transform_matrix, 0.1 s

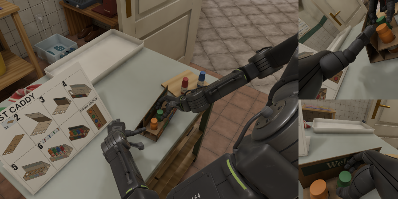R 474 -62 88, 33 39 -86, 78 -62 1, 41, tips 12 12 104, 20 66 105, 5 66 105, -9 35 54, -18 33 50. L 525 125 80, 17 -18 -97, -67 70 -24, 38, tips 98 -39 41, 22 -87 105, 4 -93 105, -11 -94 101, -28 -77 91. Base. Camera 128 490 838, 41 -56 -72, -80 -60 1
right matrix: 0.528 0.784 0.326 0.474 0.678 -0.620 0.394 -0.062 0.511 0.013 -0.859 0.088; gripper: 0.041; thumb: 0.012 0.012 0.104; index: 0.020 0.066 0.105; middle: 0.005 0.066 0.105; ring: -0.009 0.035 0.054; little: -0.018 0.033 0.050
left matrix: -0.725 -0.668 0.167 0.525 -0.689 0.703 -0.177 0.125 0.001 -0.243 -0.970 0.080; gripper: 0.038; thumb: 0.098 -0.039 0.041; index: 0.022 -0.087 0.105; middle: 0.004 -0.093 0.105; ring: -0.011 -0.094 0.101; little: -0.028 -0.077 0.091
base: 0.000 0.000 0.000

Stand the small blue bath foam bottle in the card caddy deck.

right matrix: 0.528 0.784 0.326 0.471 0.678 -0.620 0.394 -0.062 0.511 0.013 -0.859 0.092; thumb: 0.013 0.012 0.104; index: 0.019 0.067 0.106; ring: -0.009 0.034 0.055
left matrix: -0.725 -0.668 0.167 0.525 -0.689 0.703 -0.176 0.125 0.001 -0.243 -0.970 0.080; ring: -0.010 -0.094 0.101; little: -0.028 -0.078 0.091
